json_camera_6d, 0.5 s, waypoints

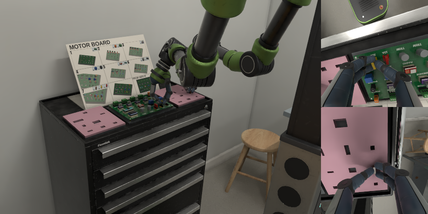R 145 -86 1508, -1 90 44, 77 -28 58, 1, tips 0 -9 145, 12 8 147, -12 9 146. L 4 -27 1340, 5 91 41, -94 17 -28, 0, tips 0 8 145, 12 -7 145, -12 -8 146. Base. Camera 593, 3 -90 -43
{"right": {"position": [0.145, -0.086, 1.508], "rotation": [-0.644, -0.343, 0.684, 0.765, -0.279, 0.580], "gripper": 0.001, "thumb": [0.000, -0.009, 0.145], "index": [0.012, 0.008, 0.147], "middle": [-0.012, 0.009, 0.146]}, "left": {"position": [0.004, -0.027, 1.340], "rotation": [0.330, 0.374, -0.867, -0.943, 0.174, -0.284], "gripper": 0.000, "thumb": [0.000, 0.008, 0.145], "index": [0.012, -0.007, 0.145], "middle": [-0.012, -0.008, 0.146]}, "base": [0.000, 0.000, 0.000]}

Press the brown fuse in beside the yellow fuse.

{"right": {"position": [0.145, -0.086, 1.508], "rotation": [-0.644, -0.343, 0.684, 0.765, -0.278, 0.580], "gripper": 0.000, "thumb": [0.000, -0.001, 0.141], "index": [0.012, 0.000, 0.143], "middle": [-0.012, 0.000, 0.143]}, "left": {"position": [0.003, -0.019, 1.342], "rotation": [0.243, 0.372, -0.896, -0.969, 0.137, -0.206], "gripper": 0.000, "thumb": [0.000, 0.004, 0.143], "index": [0.012, -0.004, 0.144], "middle": [-0.012, -0.003, 0.143]}, "base": [0.000, 0.000, 0.000]}
